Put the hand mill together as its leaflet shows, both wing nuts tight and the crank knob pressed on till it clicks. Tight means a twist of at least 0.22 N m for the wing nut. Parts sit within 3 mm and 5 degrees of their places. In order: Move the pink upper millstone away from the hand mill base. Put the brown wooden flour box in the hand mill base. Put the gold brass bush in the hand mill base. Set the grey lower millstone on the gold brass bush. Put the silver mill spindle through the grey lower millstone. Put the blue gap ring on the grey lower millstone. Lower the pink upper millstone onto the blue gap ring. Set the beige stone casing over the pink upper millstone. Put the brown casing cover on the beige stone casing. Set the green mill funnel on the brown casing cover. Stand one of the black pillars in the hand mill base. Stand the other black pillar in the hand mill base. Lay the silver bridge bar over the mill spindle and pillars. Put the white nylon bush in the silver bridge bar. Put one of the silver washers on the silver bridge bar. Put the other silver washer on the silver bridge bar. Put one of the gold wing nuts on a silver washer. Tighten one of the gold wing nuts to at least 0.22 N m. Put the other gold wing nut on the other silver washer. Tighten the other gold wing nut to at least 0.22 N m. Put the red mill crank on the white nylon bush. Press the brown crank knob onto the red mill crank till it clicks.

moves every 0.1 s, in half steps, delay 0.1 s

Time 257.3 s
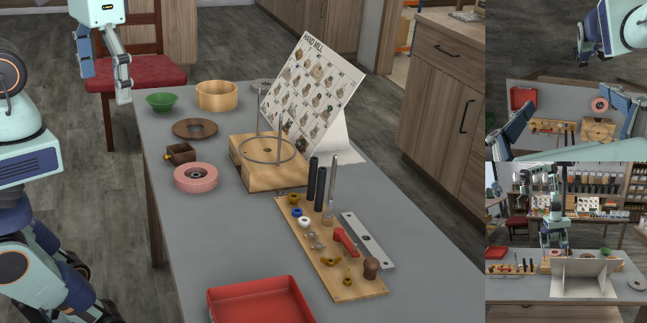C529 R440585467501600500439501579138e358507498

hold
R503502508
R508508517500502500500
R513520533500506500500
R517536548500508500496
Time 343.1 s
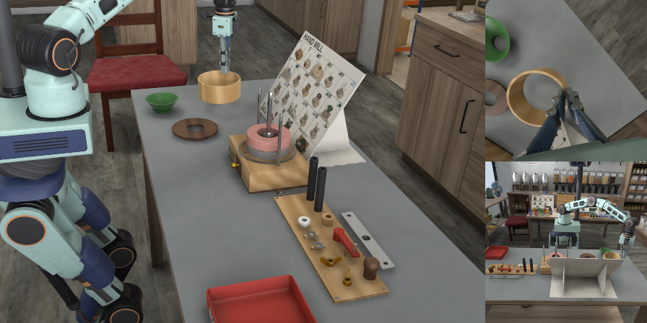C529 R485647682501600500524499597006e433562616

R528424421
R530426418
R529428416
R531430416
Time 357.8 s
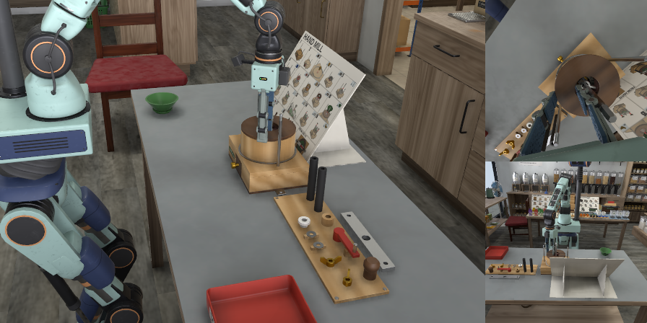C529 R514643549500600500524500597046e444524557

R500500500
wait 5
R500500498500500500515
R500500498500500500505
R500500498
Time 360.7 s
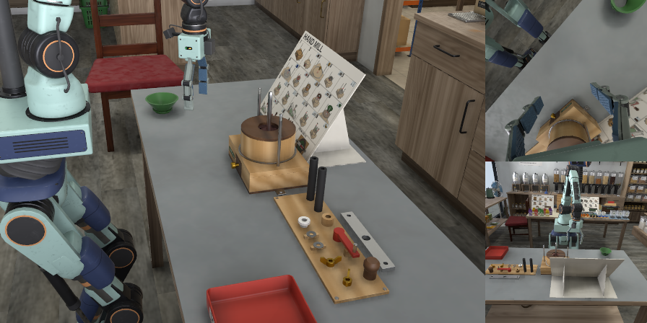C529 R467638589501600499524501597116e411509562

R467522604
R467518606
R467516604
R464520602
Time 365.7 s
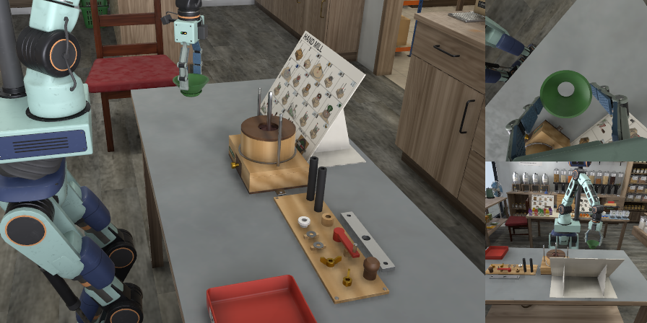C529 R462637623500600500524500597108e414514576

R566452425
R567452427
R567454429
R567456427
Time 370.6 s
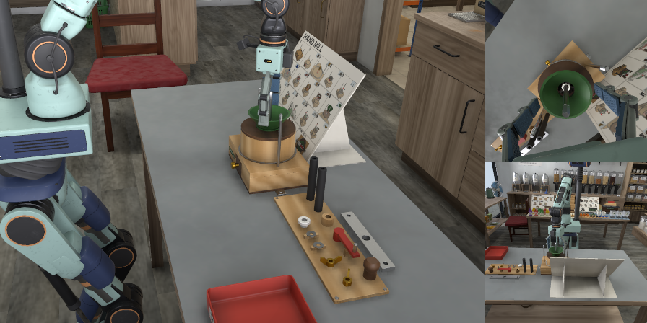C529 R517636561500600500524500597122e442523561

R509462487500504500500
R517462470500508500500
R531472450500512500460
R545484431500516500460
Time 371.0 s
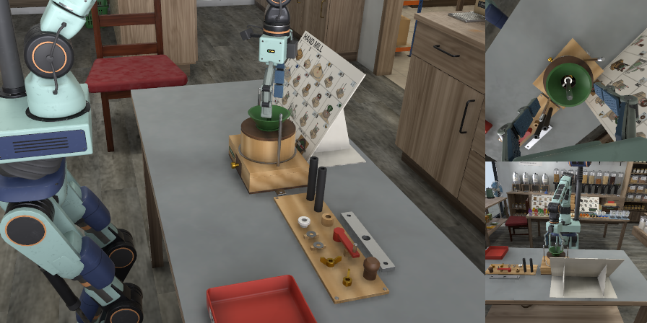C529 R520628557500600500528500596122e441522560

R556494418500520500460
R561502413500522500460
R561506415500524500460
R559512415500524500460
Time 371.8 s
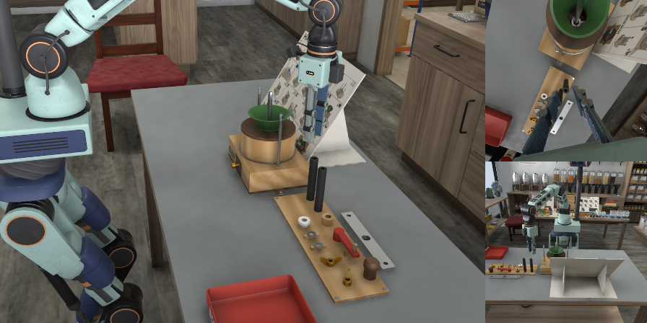C529 R541632524499600499555501584034e460539547

R506526495
R500516500
R498508500
R500502500
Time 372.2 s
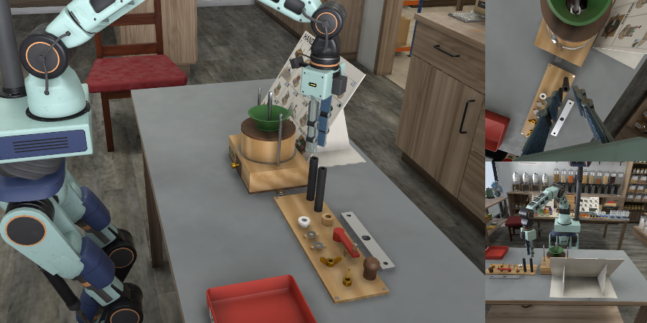C529 R543637523500600499556501583034e463542546

hold
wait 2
R500516502
R500532502
R500540502
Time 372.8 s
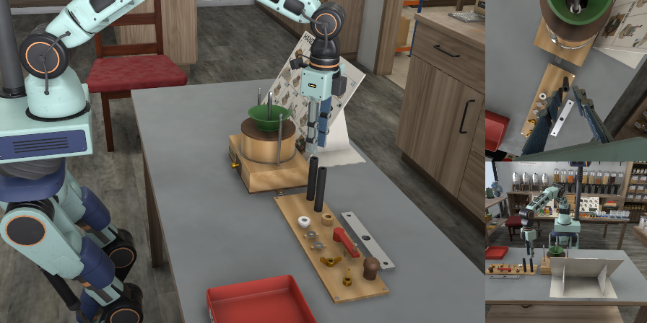C529 R543638523500600499556500583034e463543546

R500536500
R498532500
R498528498
R500516498
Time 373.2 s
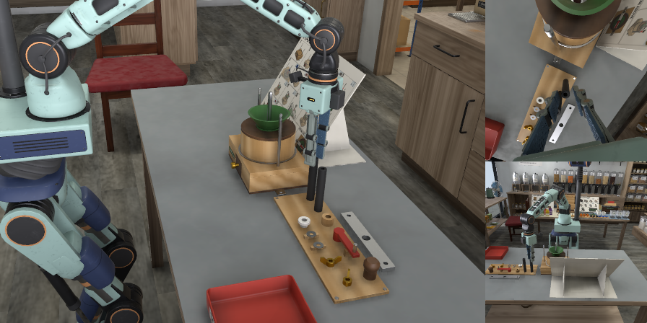C529 R543646523500600499556501583034e465546546

hold
hold
R500500500500500500466
hold
hold
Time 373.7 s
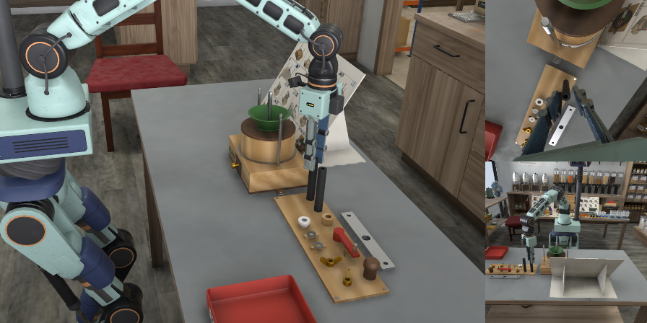C529 R543648523500600499556501583034e465546546

hold
hold
hold
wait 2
R502478500
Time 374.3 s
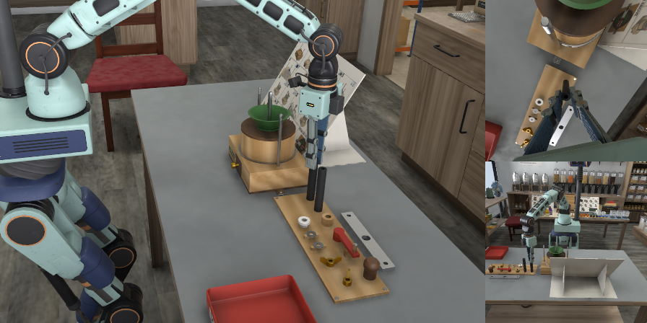C529 R543648523500600499556501583019e465546546

R502456500
R500438500
R499430506
R495426525500504500500
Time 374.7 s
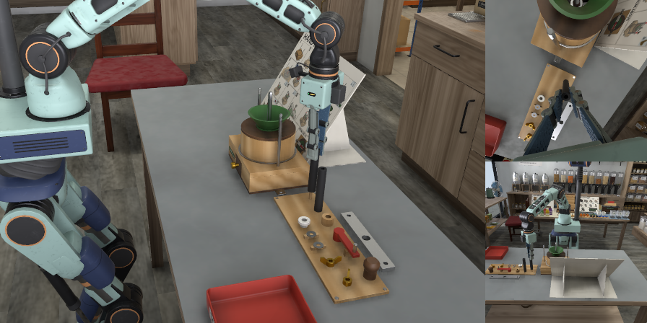C529 R543640523500600499556500583019e463543546

R491426547500508500500
R491428567500510502500
R490432577500512502500
R491438583500512500500
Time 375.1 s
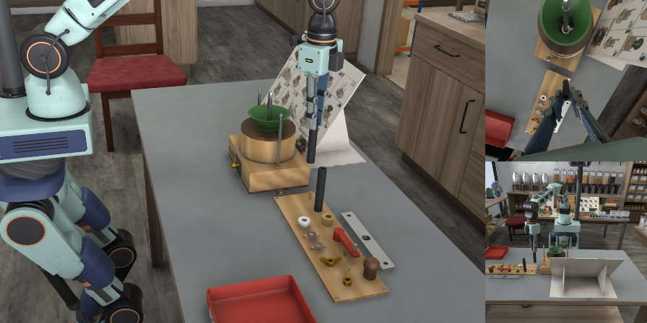C529 R541624532500600499560500580019e458536550

R491438587500512500500
R487440590500512502500
R481444588500514502500
R473442587500514500500
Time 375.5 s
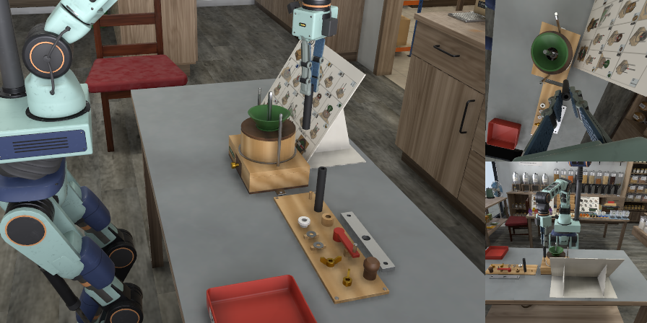C529 R539610551500600499567501574019e453532558

R464444582500512500500e464478538
R454448577502512500500
R443452574502514502500
R430458566500514502500
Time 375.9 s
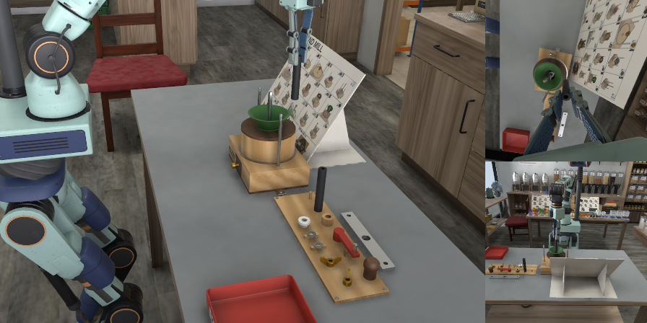C529 R532599569501600499574500567019e444527566

R423470554500510502500
R426488538500508502500
R438504521500506502500
R459518510500504502500
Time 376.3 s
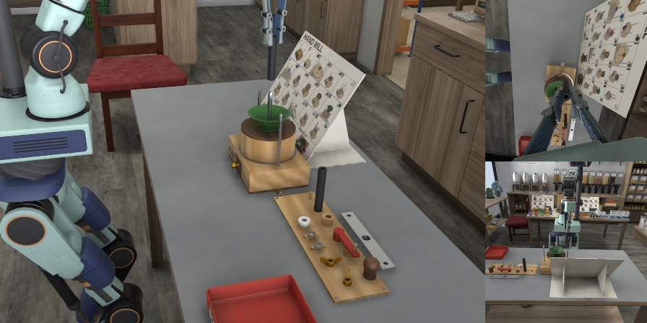C529 R516592582501600499580500560019e430518568

R480524504
R496520500
R500512500
hold
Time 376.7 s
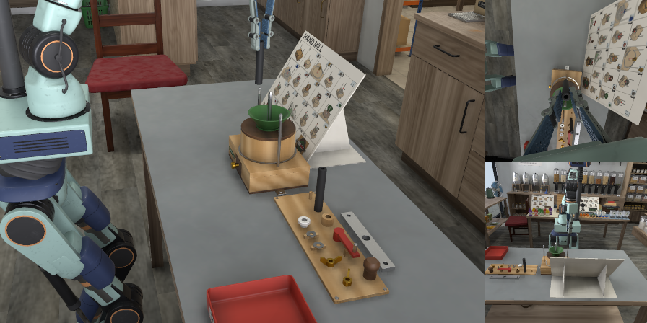C529 R510596583500600499581501559019e426515567

hold
R500500500
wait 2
R502504500500500498500
R502508502498500498500
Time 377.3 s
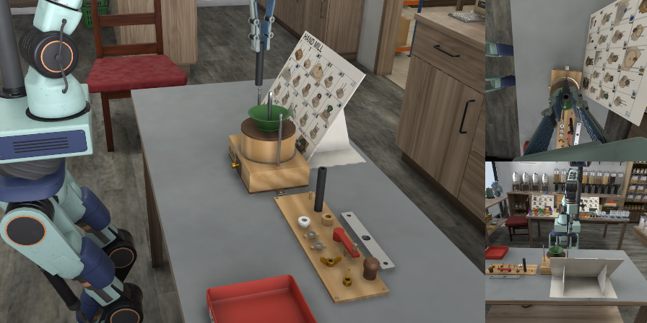C529 R510597583500600499581501559019e426516567

R502508502
R500506502
R500504500
R500504500
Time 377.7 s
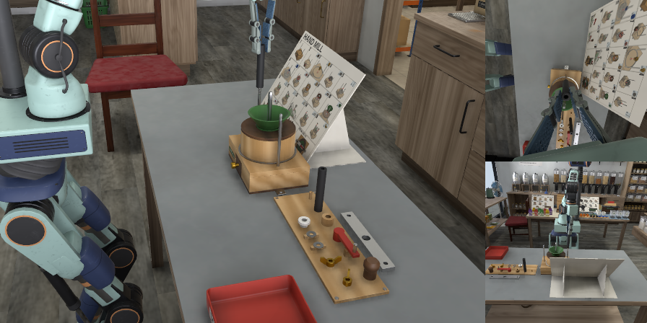C529 R511598583500600498581501559019e426516568

R500504500
R500506500
R500504500
R500504500
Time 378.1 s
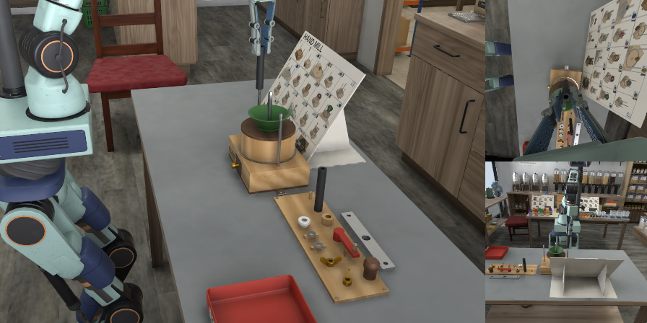C529 R511599583500600498581501559019e426516568

R500506500
R500510500
R500512500
R500512500
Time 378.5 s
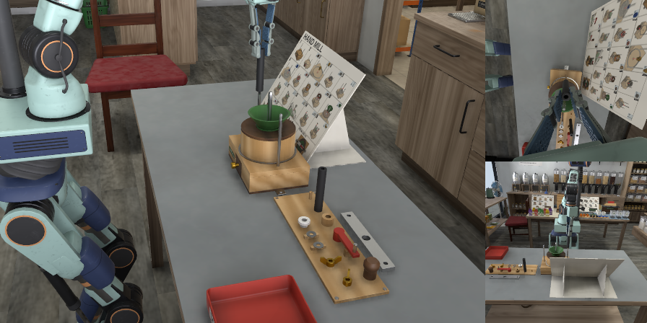C529 R511601583500600498581501559019e427516568

R500508500
R500506500
R500504500
R500504500
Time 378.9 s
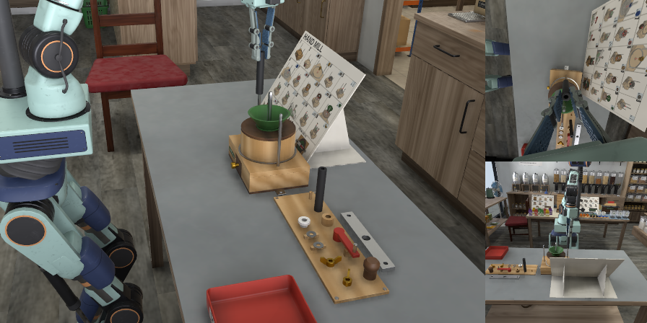C529 R511603583500600498581501559019e427516568

R500504500
hold
R500502500
R500504500
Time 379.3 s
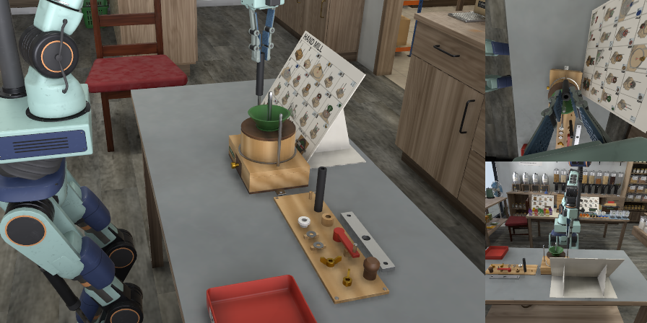C529 R511604583500600498581501559019e427516569

hold
hold
hold
R500526500
R500556500
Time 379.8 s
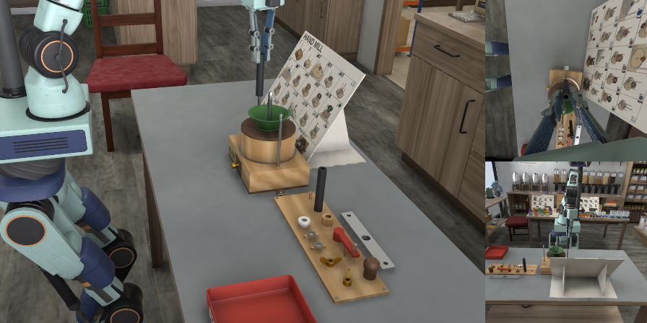C529 R511604583500600498581501559019e427516569

R502584500
R502596500
R500594500
R500578500
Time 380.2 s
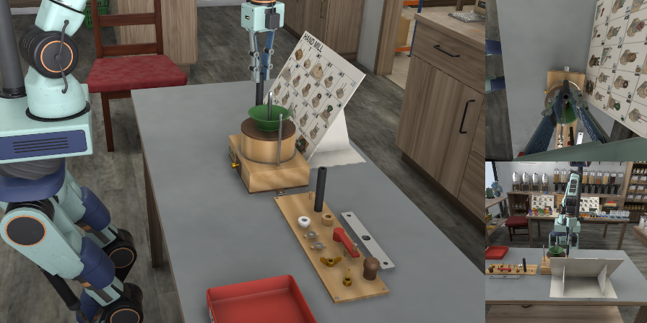C529 R511621583500600498581501559019e431520571

R500554502
R500536502500500498500
R500518502
hold
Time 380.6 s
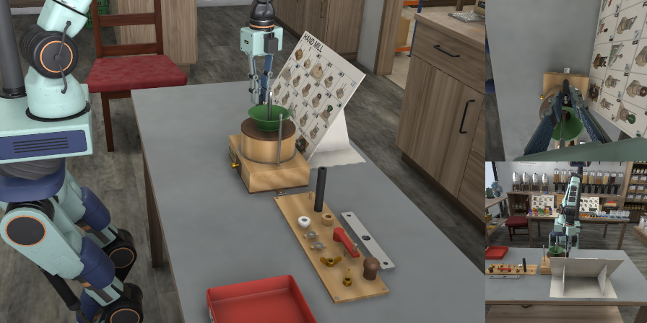C529 R511634583500600498581501559019e435523573

hold
hold
R500500502500500500515
R500500502500500500513
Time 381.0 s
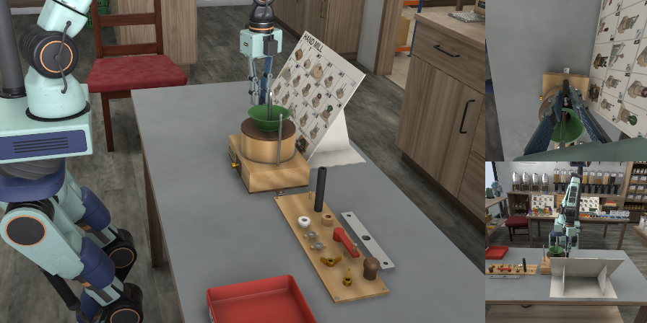C529 R511634583501600498581500559019e435523574

hold
hold
R500488498
R500470498
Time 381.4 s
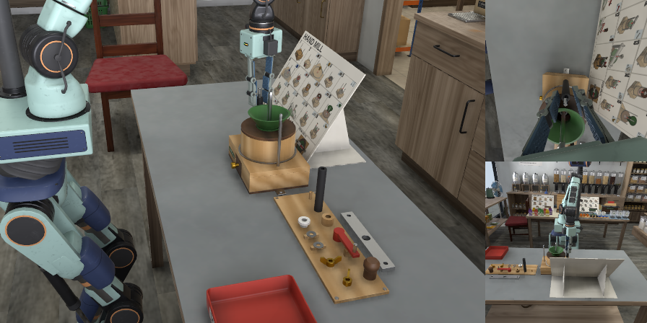C529 R511634583501600498581500559032e435523574

R505448491
R514430476
R525426453500500502505
R535432432
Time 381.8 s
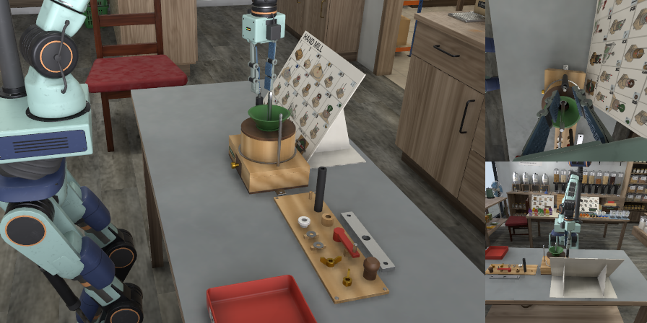C529 R513622580501600498581500559032e433520571

R542448417
R545466407500500500497
R546486403
R546502401
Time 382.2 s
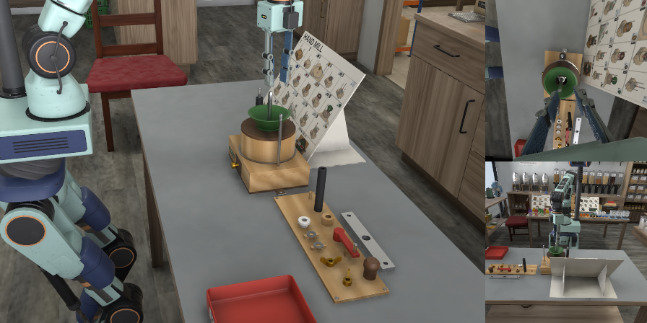C529 R522612561500600499581500559034e437520564

R546516403500500500500
R546526403
R546532405
R546536405500500500500
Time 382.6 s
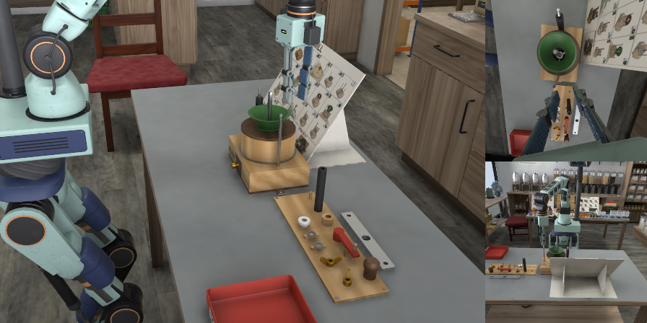C529 R532616540500600499581501559034e447527557

R547540409
R547546409
R540550419
R533552434
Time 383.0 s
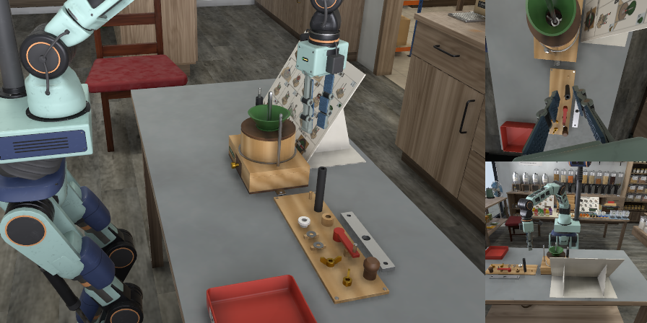C529 R541625520499600499581501559034e459538547

R523552453
R514546476500500498500
R505532493
R502518500
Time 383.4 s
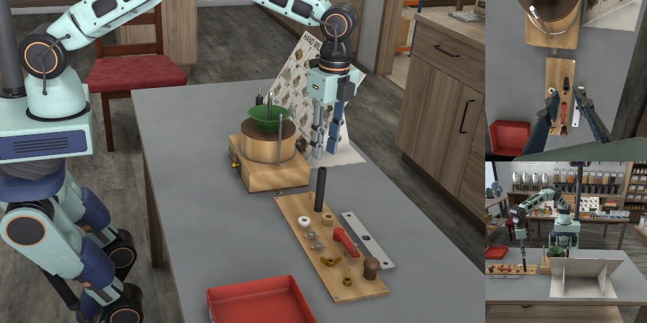C529 R546635511499600500581501559034e466548540

R500508500
hold
hold
hold
R500514500e505506508
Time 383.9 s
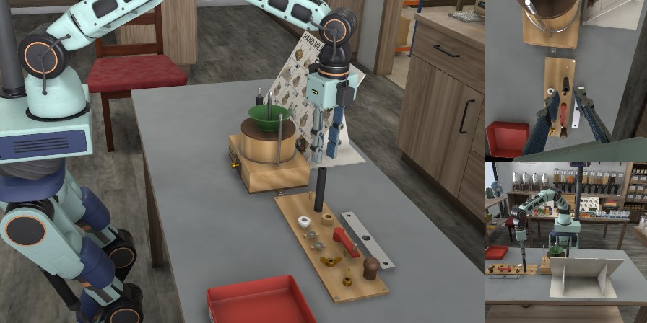C529 R546637511500600499581501559034e466548540

R502530498
R502540500
R500540500
R498534500
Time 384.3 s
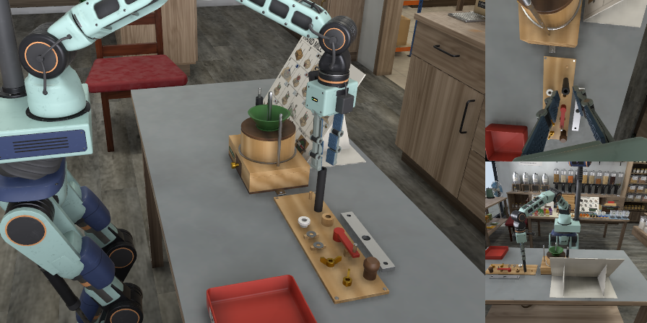C529 R546642511500600499581501559034e468550541

R498528502
R498516502
hold
R500498500
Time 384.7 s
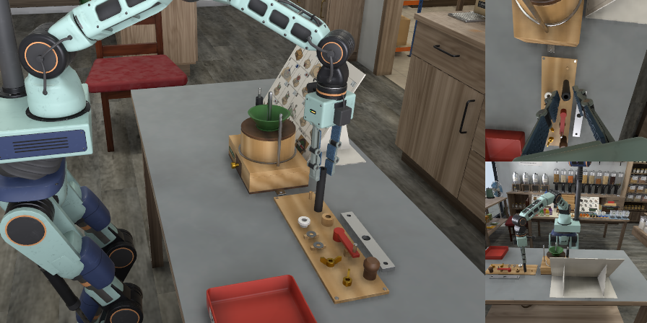C529 R546648511500600499581501559034e469552541

R500500500500500500466
hold
R500500500
hold
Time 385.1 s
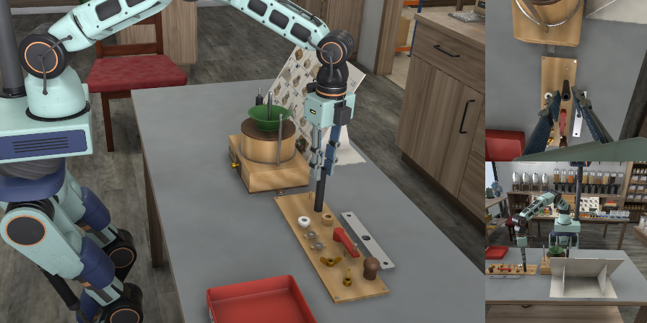C529 R546648511500600499581501559023e469552541

hold
hold
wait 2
R502478500
R500454500
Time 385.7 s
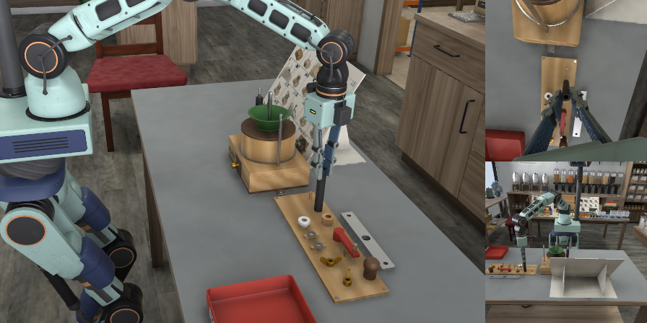C529 R546648511500600499581501559019e469552541

R495432507
R488420519
R477412533
R466410542
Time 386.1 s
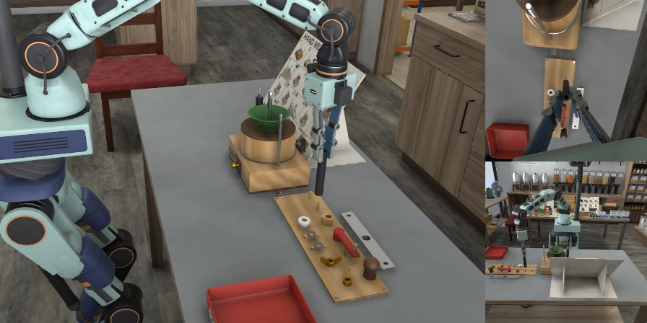C529 R545635513500600499581500559019e465546542

R459412547
R457412551
R455418551
R455420555
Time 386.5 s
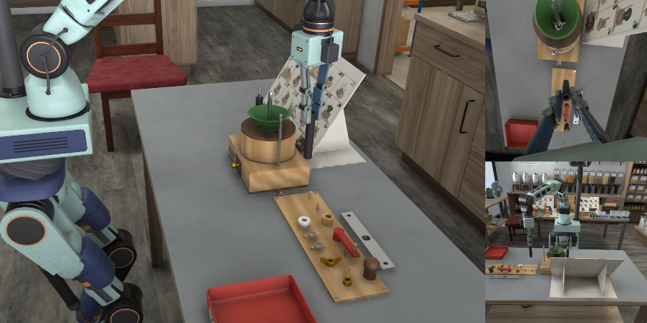C529 R537616523501600499581500559019e454532548

R455422555
R459430555
R467444546
R474464535
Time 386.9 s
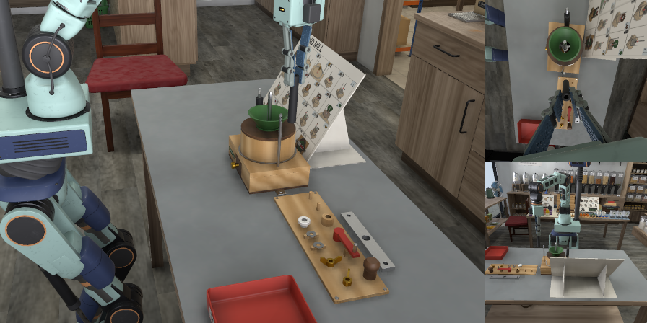C529 R527599535501600499581500559019e442522553

R482490522
R489510511
R496514504
R500508502
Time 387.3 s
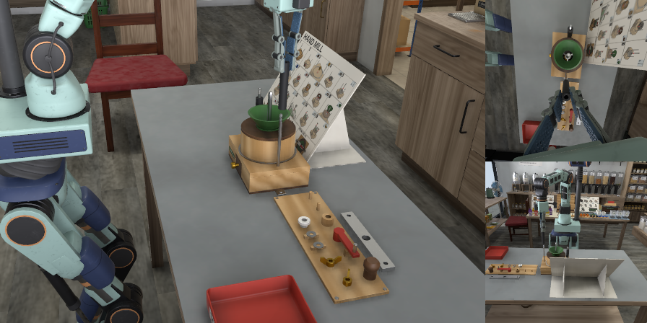C529 R523596540500600499581501559019e438519555

R500504502
R500502500
hold
hold
